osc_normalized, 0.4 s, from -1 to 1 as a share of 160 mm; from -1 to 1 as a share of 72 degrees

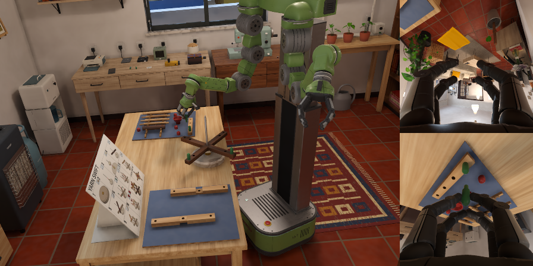R 481 -267 127, 15 -39 -91, 93 36 0, 11, tips 18 -14 146, 18 13 147, -18 7 144, -18 -6 144. L 356 672 462, 54 47 -70, -66 76 0, 37, tips 19 27 146, 18 -26 146, -18 -26 146, -18 26 147. Base. Camera 1082 1455 1032, -32 -81 -50, -91 41 -7

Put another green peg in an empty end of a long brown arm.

[0.324, 0.473, 0.197, -0.019, 0.003, 0.158, 1.00, 0.000, 0.000, 0.000, 0.000, 0.000, 0.000, 0.000, 0.000, 0.000, 0.000, 0.000, 0.000, 0.002, 0.000, -0.001, 0.000, 0.000, 0.000, 0.42, 0.000, 0.000, 0.000, 0.000, 0.000, 0.000, 0.000, 0.000, 0.000, 0.000, 0.000, 0.000, 0.000, 0.000, 0.000]
